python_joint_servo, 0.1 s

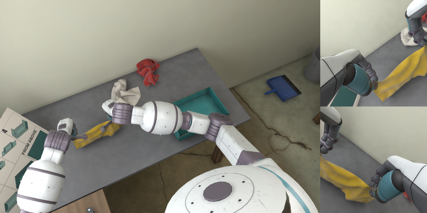R joints 81 17 -55 101 19 -92 54, 790 59 871, 6 0 -100, 100 3 6, 0, tips 22 51 152, 30 70 154, 6 69 154. L joints 83 54 -55 105 47 -65 37, 804 263 871, 6 -1 -100, -98 17 -6, 0, tips 22 -52 152, 29 -69 154, 6 -65 152. Torso joints 401. Base. Camera 112 144 2007, 46 -24 -85, -51 -86 -4
right.servo_j([1.417, 0.303, -0.961, 1.763, 0.336, -1.599, 0.951])
right.gripper.move(0.000)
right.move_thumb(0.022, 0.051, 0.152)
right.move_index(0.030, 0.070, 0.154)
right.move_middle(0.006, 0.069, 0.154)
left.servo_j([1.446, 0.939, -0.964, 1.827, 0.829, -1.127, 0.641])
left.gripper.move(0.000)
left.move_thumb(0.022, -0.052, 0.152)
left.move_index(0.029, -0.069, 0.154)
left.move_middle(0.006, -0.065, 0.152)
torso.move(0.401)
base.move(0.000, 0.000, 0.000)

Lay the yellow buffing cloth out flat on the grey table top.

right.servo_j([1.386, 0.328, -0.989, 1.823, 0.284, -1.582, 0.994])
right.move_thumb(0.024, 0.071, 0.143)
right.move_index(0.029, 0.055, 0.148)
right.move_middle(0.007, 0.063, 0.151)
left.servo_j([1.388, 0.980, -0.953, 1.891, 0.763, -1.067, 0.694])
left.move_thumb(0.025, -0.072, 0.143)
left.move_index(0.029, -0.053, 0.148)
left.move_middle(0.006, -0.062, 0.151)
